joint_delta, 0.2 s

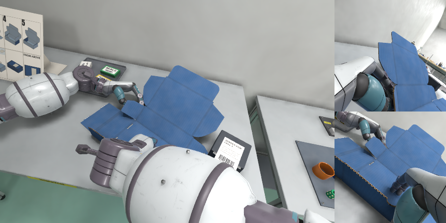R joints -47 145 58 120 46 -65 100, 680 -55 25, -2 -1 -100, 100 1 -2, 103, tips 21 -3 153, 30 118 154, 6 123 155. L joints 80 31 -46 63 120 -54 -8, 883 84 31, -29 -85 -43, -93 37 -10, 6, tips 21 -44 153, 30 -71 155, 6 -71 154. Torso joints 380. Base. Camera 454 -207 599, 63 23 -74, 46 -88 13

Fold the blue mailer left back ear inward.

R496500499490517513487504t500500500i500501500m499507500 L501499501498502498499497t501500501i500504499m500499500 B500500500
